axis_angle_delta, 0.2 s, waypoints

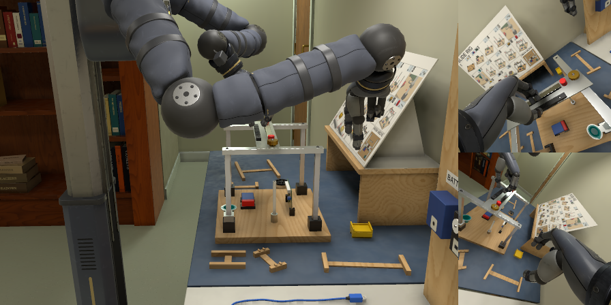R 509 -271 1123, 3 14 -99, 17 97 14, 56, tips 15 11 125, 24 82 126, 7 82 125, -10 40 66, -21 39 59. L 338 -4 1091, 3 -2 -100, -100 0 -3, 15, tips 15 -32 125, 24 -62 126, 7 -62 125, -10 -42 57, -22 -41 52. Base. Camera 251 -1112 1362, 1 95 -30, 100 -2 -2

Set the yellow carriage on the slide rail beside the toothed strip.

right position: 0.0 0.0 0.0; gripper: 5.7; thumb: 0.0 0.1 0.0; index: 0.0 0.0 0.0; middle: 0.0 0.0 0.0; ring: 0.0 0.0 0.0; little: 0.0 0.0 -0.1
left position: -0.1 0.1 1.2; gripper: 1.5; thumb: 0.0 0.1 0.0; index: 0.0 0.0 0.0; middle: 0.0 0.1 0.0; ring: 0.0 0.1 0.4; little: 0.1 0.3 0.4
base: 0.0 0.0 0.0
